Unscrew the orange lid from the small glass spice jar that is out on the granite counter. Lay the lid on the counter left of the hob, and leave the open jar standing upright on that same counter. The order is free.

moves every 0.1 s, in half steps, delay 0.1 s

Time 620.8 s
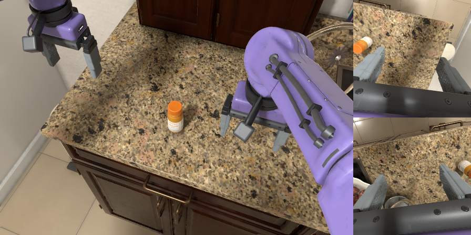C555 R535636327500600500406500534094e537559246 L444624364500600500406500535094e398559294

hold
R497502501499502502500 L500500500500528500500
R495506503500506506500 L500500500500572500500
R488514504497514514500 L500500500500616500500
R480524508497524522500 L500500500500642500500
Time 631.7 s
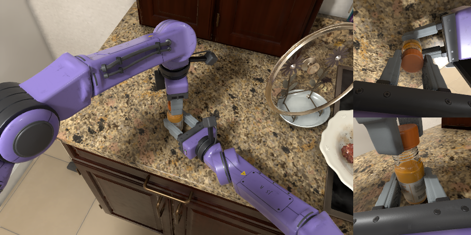C555 R495680371440517578579500561042e567637261 L497663368500600500516500401039e443592307

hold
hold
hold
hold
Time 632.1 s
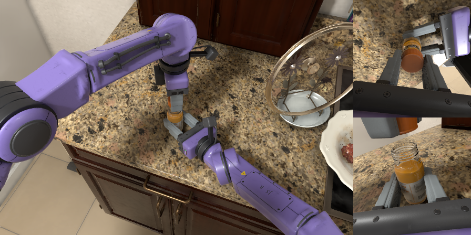C555 R495680371440517578579500561042e567637261 L497661368500600500515500401039e442591306

hold
L482498509
L461498517
L429500531
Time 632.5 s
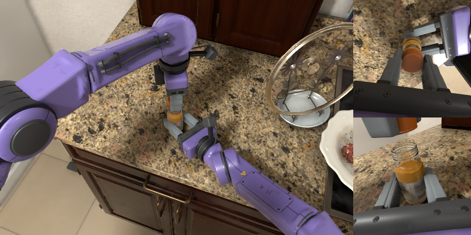C555 R495680371440517578579500561042e567637261 L495660369500600500515500401038e441590307

L405506540
L395528543
L401556539
L423586529e466510527
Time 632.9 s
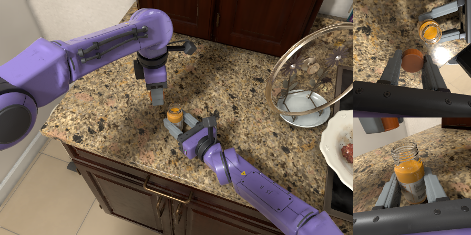C555 R495680371440517578579500561042e567637261 L481663375500600500515500401038e435586309

L443608519e478528528
L467616510
L482612504
L491596501
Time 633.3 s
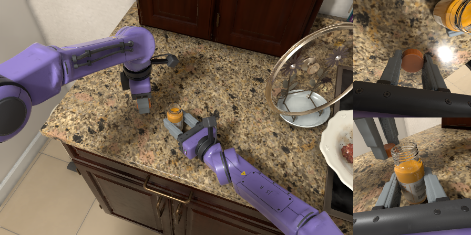C555 R495680370440517578579500561042e567637261 L474680377500600499515499401038e432591313

L496574501
L497550501
L500530500
L500516500
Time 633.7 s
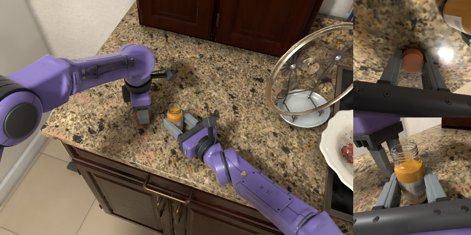C555 R495680370440517578579500561042e567637261 L473689377500600500515500401038e433596315

hold
hold
hold
hold
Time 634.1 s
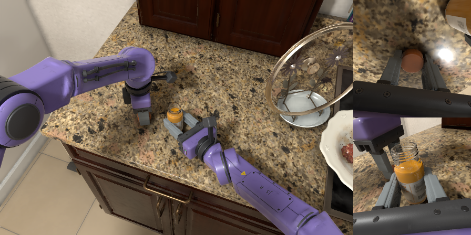C555 R495680370440517578579500561042e567637261 L473690377500600500515500401038e433596315

R500500500500500500531 L500500500500500500525
hold
hold
hold
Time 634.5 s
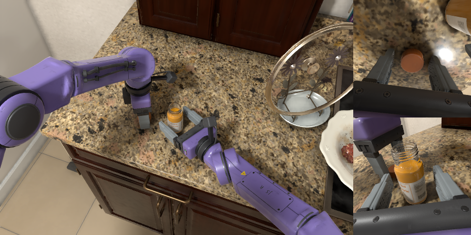C555 R495681371440517578579500561073e567637261 L473690377500600500515500401063e433596315

R504496493 L500490500
R513494481 L500472500
R529488463 L498444499
R544480445 L494412498
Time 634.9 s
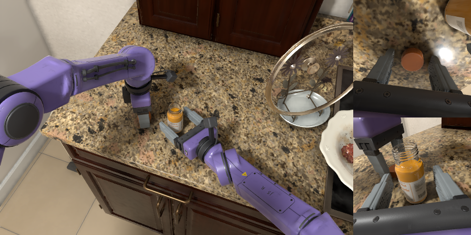C555 R496680369440517578579500561073e569637259 L473688377500600500515500401063e433595314

R552470431500500500521 L489390496500500500531
R554458425 L483378494
R552450427 L475378492
R545440433 L467380491
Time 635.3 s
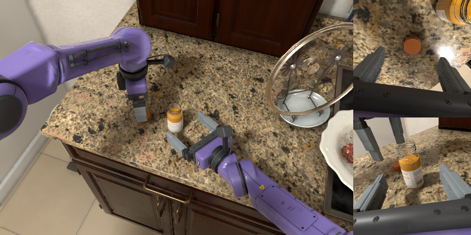C555 R505675358440517578579500561094e577633249 L471671377500600500515500401094e430585311

R537442445 L466396489
R526448460 L470420490
R517464474 L478448491
L487472496
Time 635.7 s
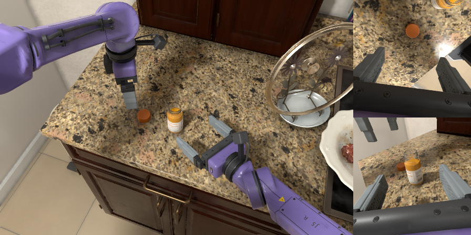C555 R510667351440517578579500561094e582627241 L467657375500600500515500401094e426577307

hold
hold
hold
hold
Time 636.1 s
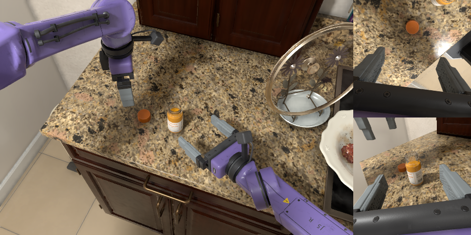C555 R510666351440517578579500561094e583626240 L466656375500600500515500401094e426576306

hold
hold
hold
hold
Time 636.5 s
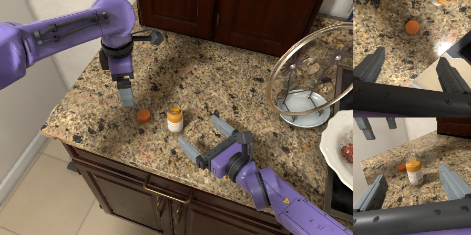C555 R510666351440517578579500561094e583626240 L466655375500600500515500401094e426576306

hold
hold
hold
hold
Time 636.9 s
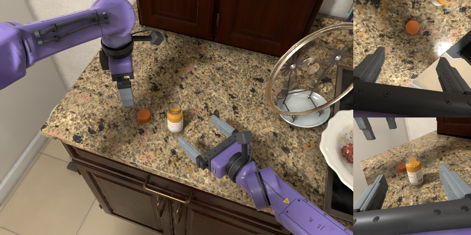C555 R510666351440517578579500561094e583626240 L466655375500600500515500401094e426576306

hold
hold
hold
hold
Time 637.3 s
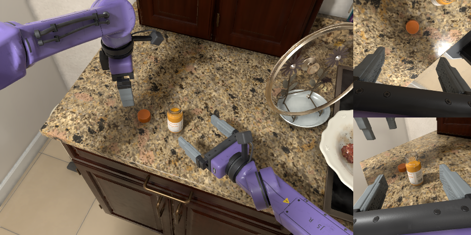C555 R510666351440517578579500561094e583626240 L466656375500600500515500401094e426576306

hold
